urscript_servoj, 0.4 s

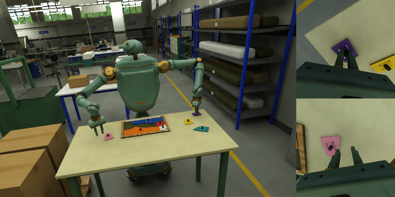R joints 41 58 -45 104 101 -112 43, 427 -352 59, -1 0 -100, 48 -87 0, 34. L joints 29 95 -66 118 88 -60 96, 268 469 19, 0 0 -100, 76 -65 0, 13. Torso joints 368. Base. Camera 1559 -68 768, -92 9 -39, 13 99 -9
servoj([0.7155, 1.0176, -0.7864, 1.8229, 1.7637, -1.9552, 0.7424]) # right
rq_move(177) # right
servoj([0.5096, 1.6623, -1.1460, 2.0592, 1.5370, -1.0429, 1.6792]) # left
rq_move(225) # left
set_torso([0.368])
set_base([0.000, 0.000, 0.0000])

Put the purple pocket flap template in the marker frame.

servoj([0.5311, 1.7411, -1.1077, 2.1293, 1.6151, -1.0823, 1.5661]) # left
rq_move(255) # left
